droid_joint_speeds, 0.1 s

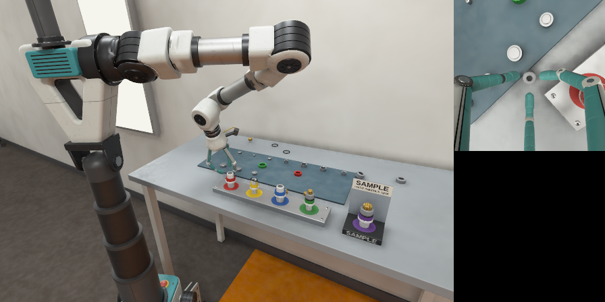R joints 49 94 -90 141 -146 61 75, 262 -364 43, 33 -14 -93, -93 13 -35, 37, tips 0 -25 199, 21 13 199, -21 13 199. Torso joints 505. Base. Camera -648 -550 561, 89 18 -42, 16 -98 -8

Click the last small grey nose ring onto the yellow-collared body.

[-0.04, -0.08, -0.03, -0.10, -0.07, -0.04, 0.03, 0.79, 0.000, 0.000, 0.000, 0.000, 0.000, 0.000, 0.000, 0.000, 0.000, 0.000, 0.000, 0.000, 0.00]
